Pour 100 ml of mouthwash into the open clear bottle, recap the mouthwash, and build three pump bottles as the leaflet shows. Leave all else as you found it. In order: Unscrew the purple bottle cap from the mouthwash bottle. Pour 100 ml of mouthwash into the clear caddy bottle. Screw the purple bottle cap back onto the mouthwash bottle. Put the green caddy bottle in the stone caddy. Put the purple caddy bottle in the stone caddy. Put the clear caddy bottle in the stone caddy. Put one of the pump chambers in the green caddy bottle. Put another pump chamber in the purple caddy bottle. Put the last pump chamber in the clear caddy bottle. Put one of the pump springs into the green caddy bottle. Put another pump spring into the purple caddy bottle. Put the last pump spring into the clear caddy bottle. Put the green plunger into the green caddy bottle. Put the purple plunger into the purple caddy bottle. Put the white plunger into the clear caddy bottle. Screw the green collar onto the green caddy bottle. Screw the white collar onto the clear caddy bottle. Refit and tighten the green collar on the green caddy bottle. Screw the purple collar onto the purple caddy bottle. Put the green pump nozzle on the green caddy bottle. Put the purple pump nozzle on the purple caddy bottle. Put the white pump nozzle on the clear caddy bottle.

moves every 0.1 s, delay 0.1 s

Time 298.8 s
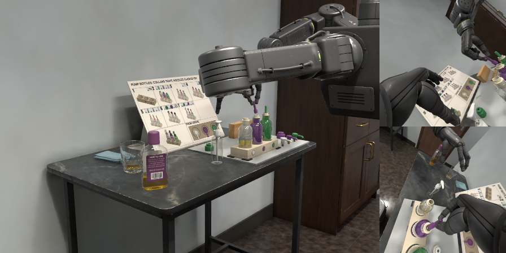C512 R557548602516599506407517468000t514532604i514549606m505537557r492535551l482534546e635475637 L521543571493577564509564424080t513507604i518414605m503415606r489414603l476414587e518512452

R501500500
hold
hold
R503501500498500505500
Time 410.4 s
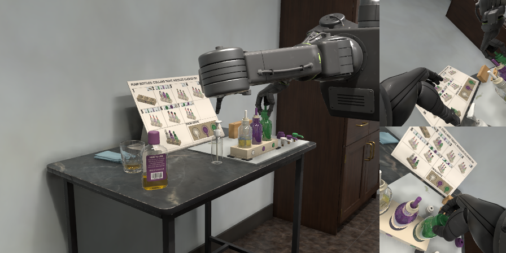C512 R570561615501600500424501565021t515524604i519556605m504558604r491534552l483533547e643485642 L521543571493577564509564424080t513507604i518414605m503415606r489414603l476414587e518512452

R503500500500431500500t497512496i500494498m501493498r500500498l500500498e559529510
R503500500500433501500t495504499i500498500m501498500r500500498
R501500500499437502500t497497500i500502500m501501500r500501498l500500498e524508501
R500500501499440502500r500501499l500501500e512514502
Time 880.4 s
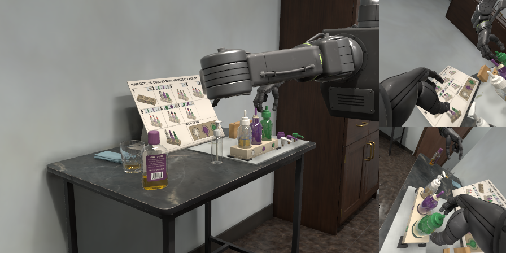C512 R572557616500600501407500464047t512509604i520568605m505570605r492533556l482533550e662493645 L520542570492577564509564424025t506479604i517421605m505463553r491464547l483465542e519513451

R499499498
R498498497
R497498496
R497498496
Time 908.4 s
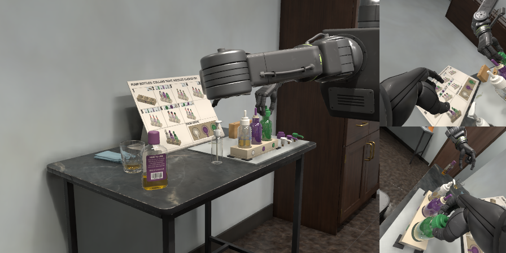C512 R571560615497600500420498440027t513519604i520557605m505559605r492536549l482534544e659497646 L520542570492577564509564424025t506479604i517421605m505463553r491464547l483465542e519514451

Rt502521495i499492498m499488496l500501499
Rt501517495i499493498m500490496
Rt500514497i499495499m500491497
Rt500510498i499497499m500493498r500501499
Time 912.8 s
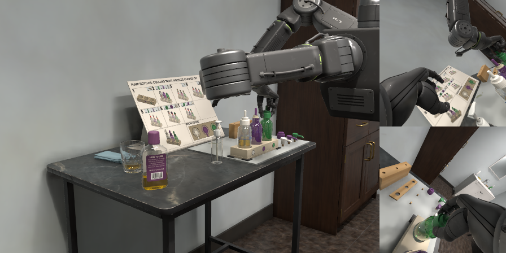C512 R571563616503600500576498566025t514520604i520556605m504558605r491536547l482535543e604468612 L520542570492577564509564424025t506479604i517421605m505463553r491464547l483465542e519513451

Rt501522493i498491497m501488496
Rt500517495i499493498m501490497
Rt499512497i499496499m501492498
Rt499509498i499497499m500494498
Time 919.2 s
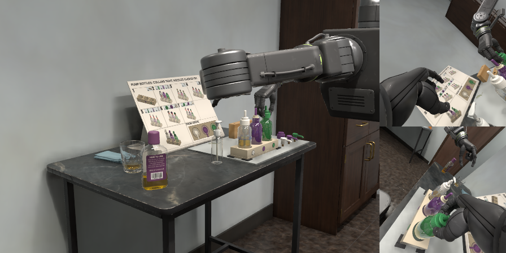C512 R571562615500600500415500447025t512521604i519558605m506558605r492533554l482532548e658496646 L520542570492577564509564424025t506479604i517421605m505463553r491464547l483465542e519514451

R501504500500547499500t506541478i498478492m498478490r500500497e508510501
R501504500500556500500t504533485i501482494m502482493l500500498
R500504501500562501500t502526490i501485496m502486495r500500498l500500498
R500503501500565502500t501519494i500490498m502489497r500500498
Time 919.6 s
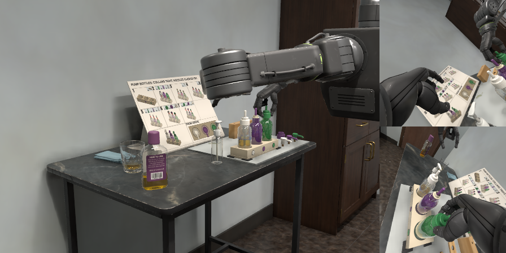C512 R571562615502600500400502499025t512521604i520558605m504558605r492533551l482533546e660499646 L520542570492577564509564424025t506479604i517421605m505463553r491464547l483465542e519513451

R499503501500567503500t502514497i499493499m501492498r500500498l500501498e461503501
R500503501500567502500t503511498i499495499m500494499r500501498e446487497
R500504500501567501500t503509499i499496500m500495499e430465489
R500504500501566500500t504511498r500501499l500501499e420442475
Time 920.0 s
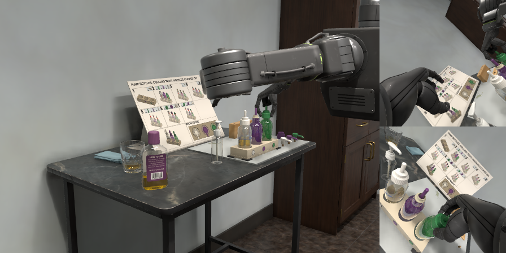C512 R571562615501600498425502566027t511519604i520558605m505558605r492534549l482534544e646496645 L520542570492577564509564424025t506479604i517421605m505463553r491464547l483465542e519513451

R501503501502566500500t504519495i499493498m500491497r500501499e416432460
R502501502503566500500t505529490i499487496m500486495l500501500e422435450
R503501502503565499500t506535485i498484494m500483493r500501499l500501500e432449447
R502500502503551499500t506538482i498481494m499481492e451467458
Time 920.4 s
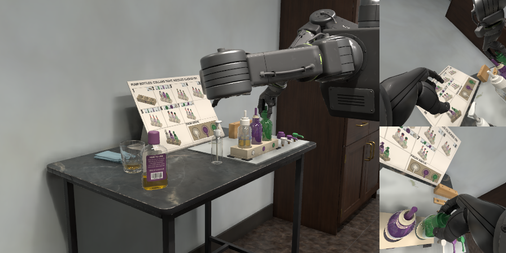C512 R571563615500600498487502599025t512520604i521558605m505558605r492535548l482535543e622476632 L520542570492577564509564424025t506479604i517421605m505463553r491464547l483465542e519514451

R501500501i497482494r500501499
R501500501501514500500t506535485i497483495m499482493l500500499
Rt505529488i497485495m501485494r499501499
Rt504521493i498489497m502489496
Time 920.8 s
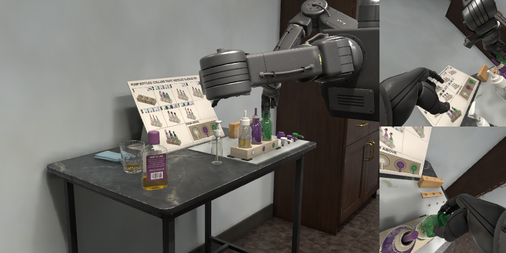C512 R571563615500600500514500599025t514521604i520558605m503558605r492536547l482535543e615472626 L520542570492577564509564424025t506479604i517421605m505463553r491464547l483465542e519513451

Rt502515496i499492498m501492498
Rt501511498i499494499m500494499
R501500500t500507499i499496499m500496499
R501497500t500503500i500499500m500499500e499495496
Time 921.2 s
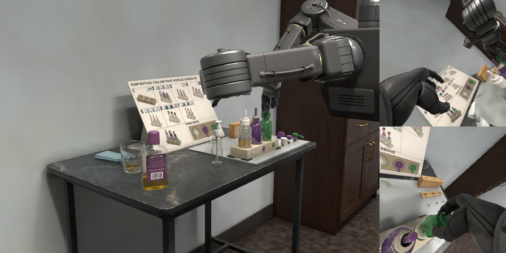C512 R571563615500600500514500599027t514519604i520558605m504558605r491536547l481535542e615472626 L520542570492577564509564424025t506479604i517421605m505463553r491464547l483465542e519513451

R501493500500499500500t500501500i500501500m500500499e500490493
R501493500500494500500t500500499m500501500e501484490
R501495500500485500500t500499500i500502500m500502500e504481489
R501497500500467500500t500498500i500502500m500502500e514482496
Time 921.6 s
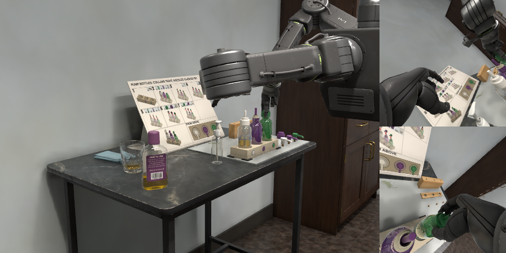C512 R571561615500600500508500600030t514517604i520560606m504560605r491536547l481535542e616468623 L520542570492577564509564424025t506479604i517421605m505463553r491464547l483465542e519513451

R502499500500449500500t500494500i500505500m500506500r500499501l500500501e531493513
R502499499500436500500t499493500i500507500m501508500e552514537
R502500499500430500500t499495500i500505500m501505500r500500504l500499503e570537552
R502499499500429501500t499498500r500499503l501498505e582554554
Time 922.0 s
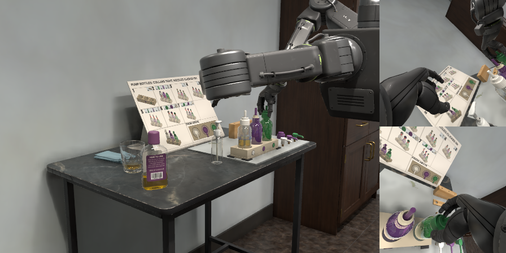C512 R571561615502600499449502586043t514511604i520567606m505567605r491535548l481535544e629469631 L520542570492577564509564424025t506479604i517421605m505463553r491464547l483465542e519513451

R501499500500429502500t499500500r500499506e585561545
R502499501500430502500l500500502e579559531
R502499502500431502500r500500504l500500501e563549518
R502499502500435502500l500500501e542529508
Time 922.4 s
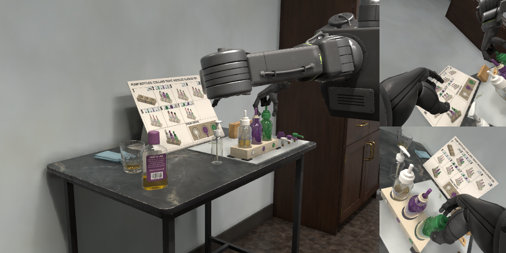C512 R571562614503600499403503524044t513511604i520567606m505567605r491534554l481533548e653487644 L520542570492577564509564424025t506479604i517421605m505463553r491464547l483465542e519513451

R501498502500439503500l501499502e523515503
R499498502499442503500l501500501e511521504
R498498502499441502500l501500501
R499498501498437502500
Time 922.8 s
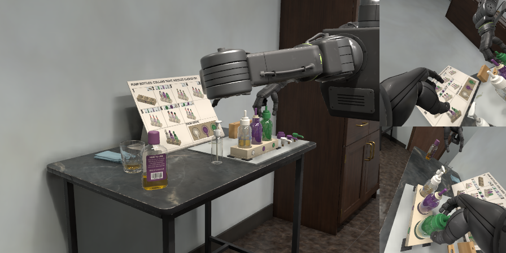C512 R571562615503600502409503459043t513511604i520567606m505567605r491534555l482533549e658493645 L520542570492577564509564424025t506479604i517421605m505463553r491464547l483465542e519513451

R500498499497433502500
R500498498497435502500
R500498497497453502500
R500498497498473501500
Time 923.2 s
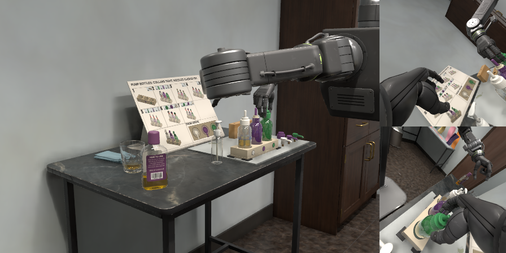C512 R571561615500600501455501411043t513511604i520567606m505567605r491534555l482533550e650501646 L520542570492577564509564424025t506479604i517421605m505463553r491464547l483465542e519513451

hold
hold
hold
hold
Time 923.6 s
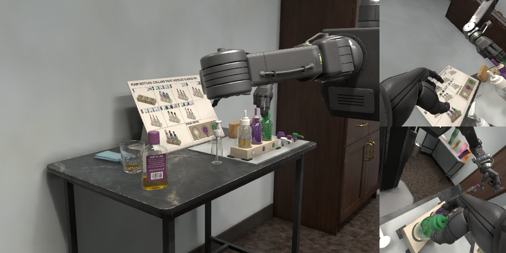C512 R571561615500600500464500407043t513511604i520567606m505567605r491534555l482533550e648502646 L520542570492577564509564424025t506479604i517421605m505463553r491464547l483465542e519513451

hold
hold
hold
hold
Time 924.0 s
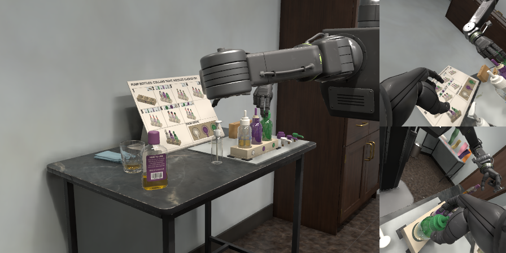C512 R571561615500600500464500407043t513511604i520567606m505567605r491534555l482533550e648502646 L520542570492577564509564424025t506479604i517421605m505463553r491464547l483465542e519513451

hold
hold
hold
hold
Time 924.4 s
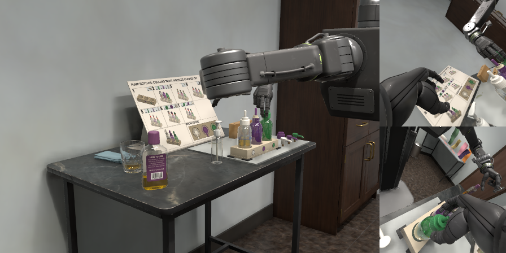C512 R571561615500600500464500407043t513511604i520567606m505567605r491534555l482533550e648502646 L520542570492577564509564424025t506479604i517421605m505463553r491464547l483465542e519513451

hold
hold
R501500500
R501500500500499500500
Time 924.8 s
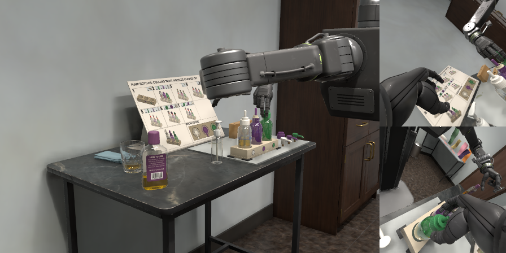C512 R571561615500600500464500407043t513511604i520567606m505567605r491534555l482533550e648502646 L520542570492577564509564424025t506479604i517421605m505463553r491464547l483465542e519513451

R501500500500494500500
R501500500500485500500
R501500500500468500500e472502497
R501500499500452500500e456492493
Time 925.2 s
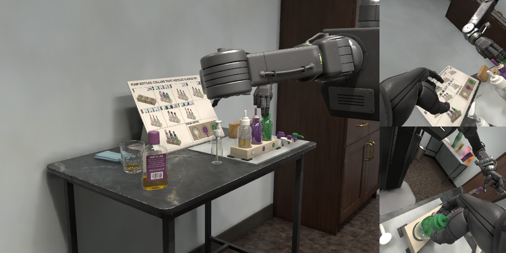C512 R571561615500600500478500402043t513511604i520567606m505567605r491534555l482533550e645503646 L520542570492577564509564424025t506479604i517421605m505463553r491464547l483465542e519513451

R501500498500440500500e443474486
R501499498500437500500e433448474
R501498499500453499500e446450474
hold
